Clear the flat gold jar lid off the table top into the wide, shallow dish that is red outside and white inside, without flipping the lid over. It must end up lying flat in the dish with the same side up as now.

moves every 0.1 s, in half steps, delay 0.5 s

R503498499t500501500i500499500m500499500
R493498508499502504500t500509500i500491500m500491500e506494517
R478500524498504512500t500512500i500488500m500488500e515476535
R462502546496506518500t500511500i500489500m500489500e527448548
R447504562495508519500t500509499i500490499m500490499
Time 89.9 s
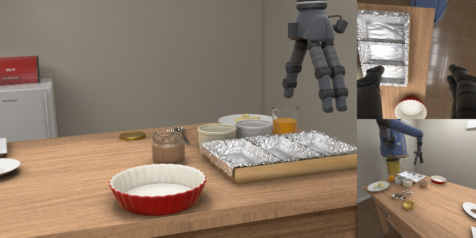C511 R571535489500600500527500404152t500408677i515590678m485590678e574433594

R435504572495508519500t500507500i500489500m500489500
R431508577496506518500t500506500i500489500m500489500
R428508578497506518500t500506500i500496500m500496500
R428510578497508520500t500507500i500496500m500496500
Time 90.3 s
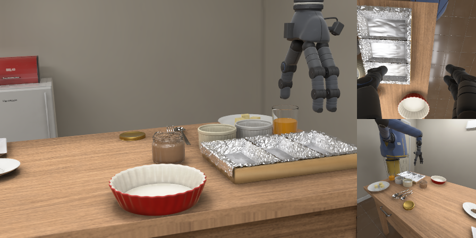C511 R567535492495600499525500403139t500418677i515580679m485580679e576431597

R429510576497508520500t500499500i500499500m500499500e540524577
R429510576495508519500t500503501i500492500m500492500e543522574
R429508576495508519500t500501500i500498500m500498500e546522572
R428512578497508520500t500503500e543530567
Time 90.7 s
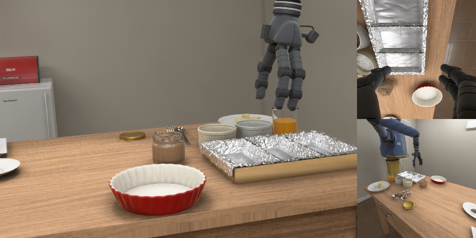C511 R552537508483598496521500402118t500427677i515568678m485568678e582428611

R428510578497506520500t500514500i500492500m500492500e543530563
R429512576496506522500t500502500i500501500m500501500e545528562
R429514576494506521500t500504500i500497500m500497500
R429514576495508519500t500495499i500505500m500505500
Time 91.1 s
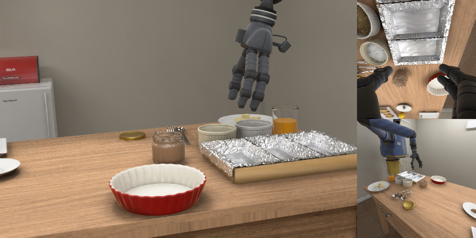C511 R538539522471596495516499401113t500429677i515565678m485565678e590432626

R428514578497508520500
R427514575496508522500e539532544
R429516576494506521500e539530544
R429516576494506521500e535526538
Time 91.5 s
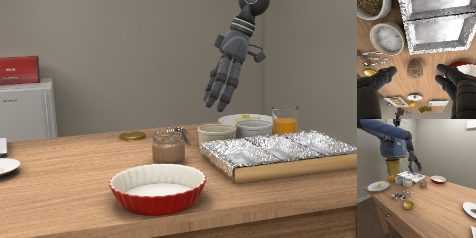C511 R520543540457590494511498401099t500438678i515560678m485560678e598437639

R431520577495506519500e533528531
R429520576496506522500e528530528
R429520576496508522500e522528521
R430522574494508521500
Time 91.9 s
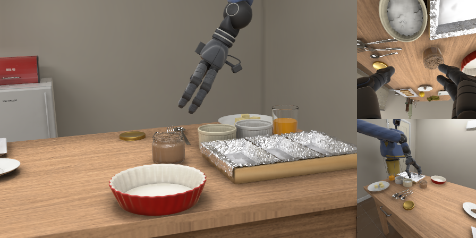C511 R504547556446584494505496400107t500434677i515564678m485564678e606443649

R430524574495506519500
R432530575497506520500
R432534573497506520500e497530497
R433538571496504518500e486526486
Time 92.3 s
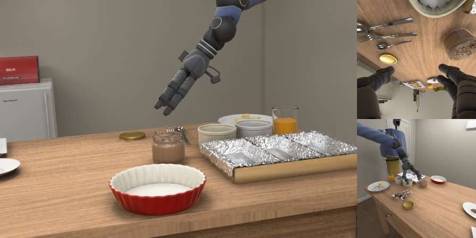C511 R488551573435576494501494400107t500434677i515564678m485564678e613448655

R439540561498502512500e478526479
R451542550
R469540533
R484534515
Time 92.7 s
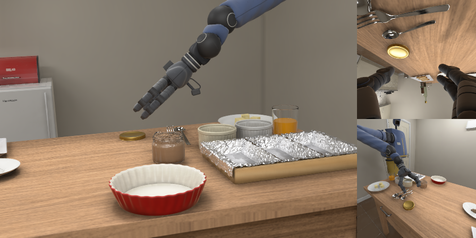C511 R472557589426567496497490401107t500434677i515564678m485564678e615453657

R494520504
hold
hold
hold
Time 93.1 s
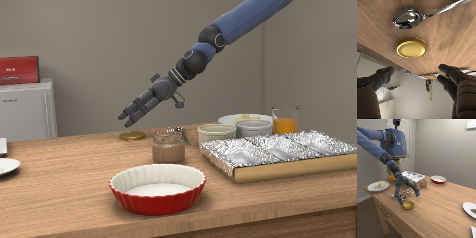C511 R461566600422562496496489401107t500434677i515564678m485564678e612457654

hold
hold
hold
R503492497
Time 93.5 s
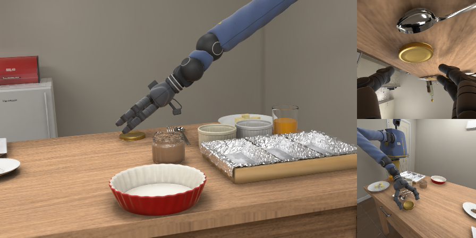C511 R458571603421562496496489401107t500434677i515564678m485564678e610460653

R504492495
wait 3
R504496500t500506500i500496500m500496500
R508498501
R511500500
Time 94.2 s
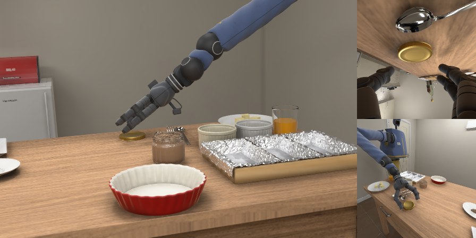C511 R458571602421562496496489401107t500434677i515564678m485564678e610460653

R511502500t500499500i500501500m500501500
R511502500t500504500i500496500m500496500
R511504500t500499500i500498500m500498500
R509504499499502502500t500504500i500496500m500496500
R506506500t500513500i500489500m500489500
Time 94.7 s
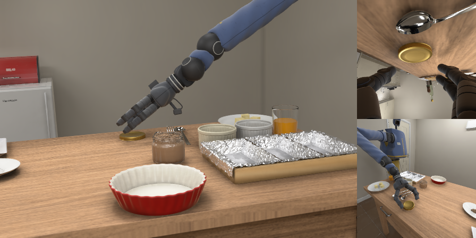C511 R459571602421562496496489401101t500438677i515561678m485561678e611460653

R504506500500500500500t500501500i500498500m500498500
R504506500t500497500i500502500m500502500
R504506500
R503506499
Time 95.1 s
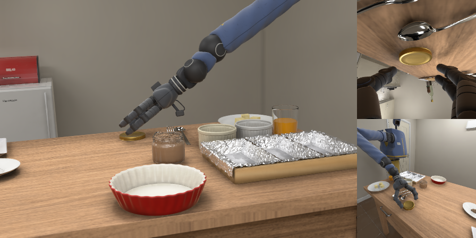C511 R461573603421562496496489401096t500440677i515559678m485559678e612461654

R503506499
R503506499
R503506499
R503506497
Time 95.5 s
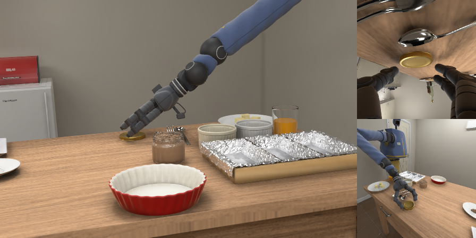C511 R461575603421561496496488401091t500443677i515556678m485556678e612462653

R503496499
hold
hold
hold
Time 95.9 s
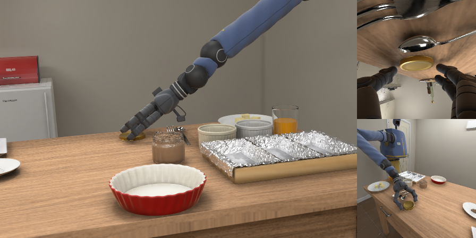C511 R461577603421561496496488401094t500441677i515558678m485558678e611463653

hold
hold
Rt500501500
Rt500510500i500491500m500491500
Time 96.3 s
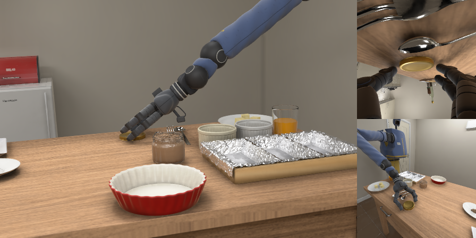C511 R461577603421561496496489401095t500441677i515558678m485558678e611463653

R503498497t500512500i500489500m500489500
Ri500489500m500489500
Rt500502500i500498500m500498500
Rt500502500i500498500m500500499
hold
Rt500505499i500495499m500498499
Rm500498500
hold
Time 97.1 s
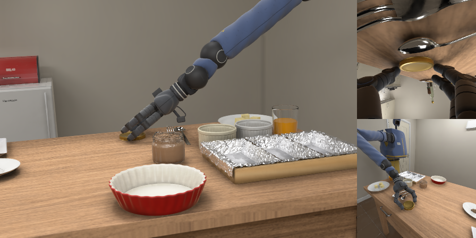C511 R461577603421561496496489401078t500449677i515551678m485549678e611463653

Rt500505500i500494500m500498501
Rm500499500
R503496499
R503494499
R503492499
R503486499
R500476496i500493499m500499500
R495462483500498500500
R492450465501498498500t500504500i500495500m500497500
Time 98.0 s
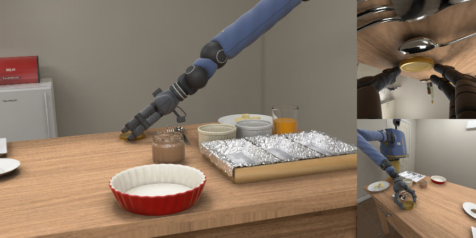C511 R461577603421561496496489401076t500450677i515551678m485546678e611463653

R487446438501498496500t500499500i500500501m500500501
R483450415500496496500m500501500e462484465
R489468436i500502500
Rm500501500
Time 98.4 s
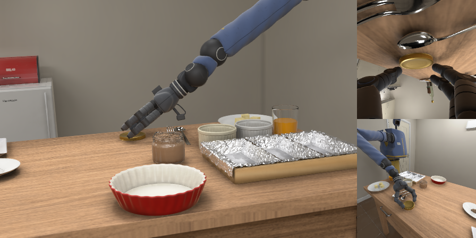C511 R461575602421561496496488401070t500454676i515546678m485545678e611462653

R504496501
R504496501t500498500i500502500m500502500
R505498508t500490500i500510500m500510500
R509500521501502503500t500488500i500512500m500512500
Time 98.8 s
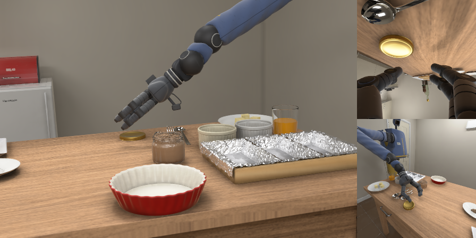C511 R458565589423563494498488401069t500454676i515545678m485545678e608459650

R514506537
R515512551499502502500
R515518552499502502500
R514524543499502502500
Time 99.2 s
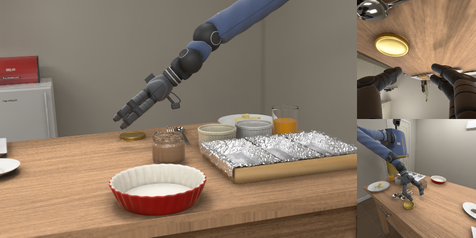C511 R458565588423563494498488401071t500452676i515546678m485546678e607458649

R511524528
R506520513501502503500
R503512503
R503502499
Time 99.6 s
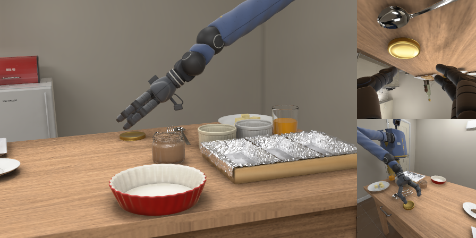C511 R460567597422562495497488401093t500441676i515557678m485557678e610459652

hold
hold
R503494499
R503498499e492502493
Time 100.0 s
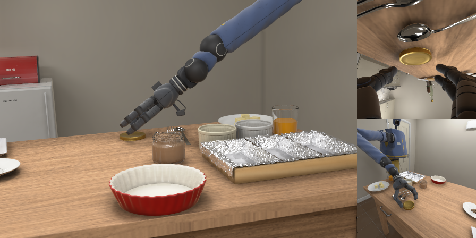C511 R461573602421562496496489401094t500441676i515557678m485557678e612462654

R504504500e492504493
R503506499e489506490
R504508500
R503506499
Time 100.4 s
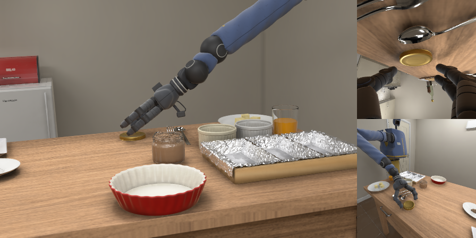C511 R461573603421561496496489401094t500441676i515557678m485557678e612462654

R504508501
R503506499
R503508499
R503506499
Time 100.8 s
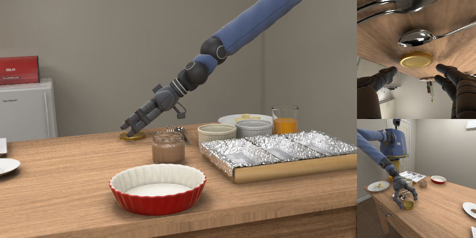C511 R461574603421561496496489401094t500441676i515557678m485557678e612462654

R503508499
R503496499
hold
hold
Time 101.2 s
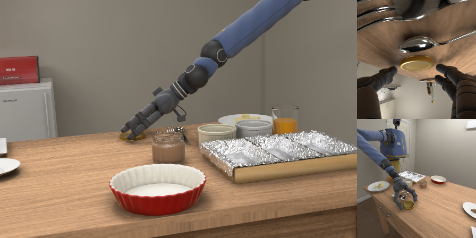C511 R462577603421561496496489401094t500441676i515557678m485557678e611463653

hold
hold
hold
R505498498t500508500i500492500m500492500
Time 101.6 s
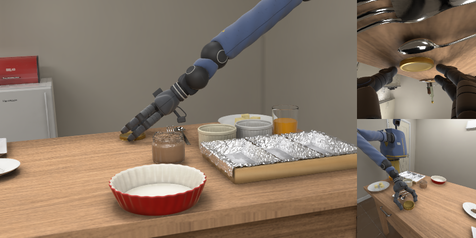C511 R462577603421561497496489401094t500441676i515557678m485557678e611463653

Rt500502500i500499500m500499500
R503500497t500505500i500497500m500497500
R501498496500500500500t500506500i500497500m500497500
Rt500506500i500496500
Ri500496500
Rt500505500i500496500m500496500
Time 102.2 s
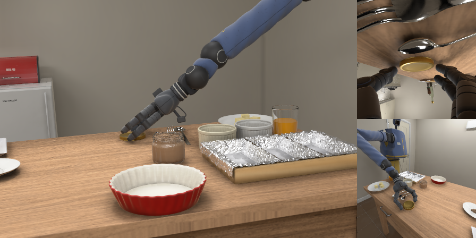C511 R462577603421561496496489401092t500442676i515556678m485557678e611463653

Ri500495500
Rt500505500m500497500
Rt500505500i500495500m500497500
Ri500494500
